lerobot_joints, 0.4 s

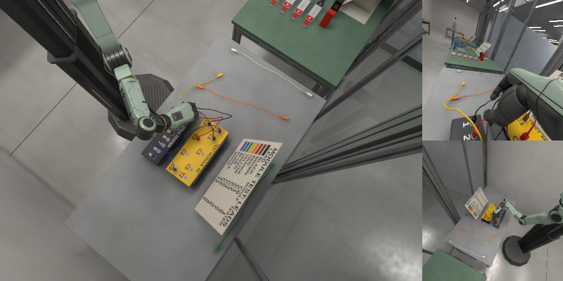R joints 72 21 81 56 -105 -65, 396 -373 184, 18 35 -92, 95 19 26, 16, tips 19 32 149, 20 81 150, 8 53 90, -13 48 80. Torso joints 826. Base. Camera 455 -776 1289, 3 22 -98, 99 -11 0
{"j1.pos": 71.8, "j2.pos": 20.7, "j3.pos": 81.1, "j4.pos": 56.5, "j5.pos": -105.4, "j6.pos": -64.6, "grip.pos": 14, "thumb_x.pos": 19.3, "thumb_y.pos": 31.9, "thumb_z.pos": 149.2, "index_x.pos": 20.0, "index_y.pos": 80.9, "index_z.pos": 150.4, "middle_x.pos": 8.3, "middle_y.pos": 52.6, "middle_z.pos": 89.6, "ring_x.pos": -13.4, "ring_y.pos": 48.3, "ring_z.pos": 79.8, "t1.pos": 826.1, "forward.pos": 0.0, "left.pos": 0.0, "turn_left.pos": 0.0}

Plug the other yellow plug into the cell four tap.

{"j1.pos": 66.4, "j2.pos": 19.5, "j3.pos": 85.0, "j4.pos": 58.3, "j5.pos": -106.0, "j6.pos": -76.0, "grip.pos": 14, "thumb_x.pos": 19.2, "thumb_y.pos": 31.9, "thumb_z.pos": 149.1, "index_x.pos": 19.7, "index_y.pos": 81.2, "index_z.pos": 150.4, "middle_x.pos": 8.2, "middle_y.pos": 52.6, "middle_z.pos": 89.7, "ring_x.pos": -13.4, "ring_y.pos": 48.0, "ring_z.pos": 80.2, "t1.pos": 826.1, "forward.pos": -0.1, "left.pos": 0.0, "turn_left.pos": 0.0}
